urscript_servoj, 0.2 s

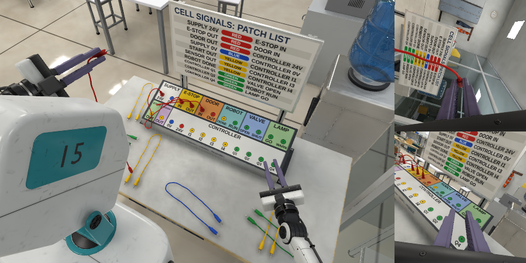R joints 91 82 -116 113 95 14 149, 570 -281 173, 85 49 -17, 52 -80 29, 23. L joints 134 71 -62 139 73 -78 3, 390 208 582, 98 -22 2, 9 46 88, 11. Torso joints 341. Base. Camera 15 -272 981, 55 29 -79, 47 -88 0
servoj([1.5902, 1.4288, -2.0309, 1.9802, 1.6512, 0.2386, 2.6018]) # right
rq_move(209) # right
servoj([2.3323, 1.2307, -1.0886, 2.4303, 1.2660, -1.3612, 0.0481]) # left
rq_move(233) # left
set_torso([0.341])
set_base([0.000, 0.000, 0.0000])

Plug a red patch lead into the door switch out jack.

servoj([1.5904, 1.4292, -2.0308, 1.9810, 1.6525, 0.2384, 2.6003]) # right
servoj([2.3476, 1.0330, -1.1219, 2.4090, 1.1965, -1.4683, 0.1224]) # left
rq_move(254) # left
set_base([0.000, 0.000, 0.0002])
